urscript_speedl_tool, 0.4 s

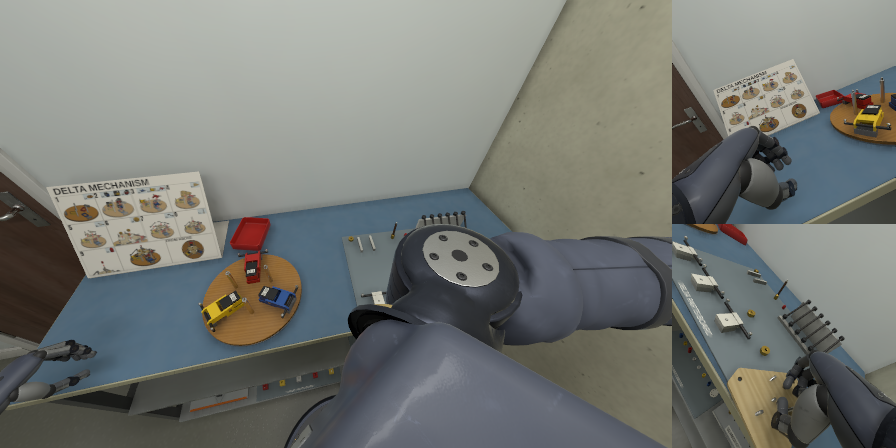R 512 627 365, -6 100 6, -58 -8 81, 4, tips 18 33 106, 18 61 107, 7 44 75, -10 40 66, -22 39 60. L -545 559 120, 27 88 38, 19 34 -92, 20, tips 15 -30 124, 21 -64 126, 4 -64 125, -12 -65 122, -27 -67 110. Base. Head -55 46. Camera 660, 0 72 70, 100 0 0

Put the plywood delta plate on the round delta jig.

speedl(in_tool([-0.001, -0.005, 0.018, -0.01, -0.03, 0.02]), a=5) # right
rq_move(244) # right
set_thumb([0.000, 0.000, 0.000]) # right
set_index([0.000, 0.000, 0.000]) # right
set_middle([0.000, 0.000, 0.000]) # right
set_ring([0.000, 0.000, 0.000]) # right
set_little([0.000, 0.000, 0.000]) # right
speedl(in_tool([0.000, 0.000, 0.000, 0.00, 0.00, 0.00]), a=5) # left
rq_move(203) # left
set_thumb([0.000, 0.000, 0.000]) # left
set_index([0.000, 0.000, 0.000]) # left
set_middle([0.000, 0.000, 0.000]) # left
set_ring([0.000, 0.000, 0.000]) # left
set_little([0.000, 0.000, 0.000]) # left
set_base([0.000, 0.000, 0.000])
set_head([0.00, 0.00])
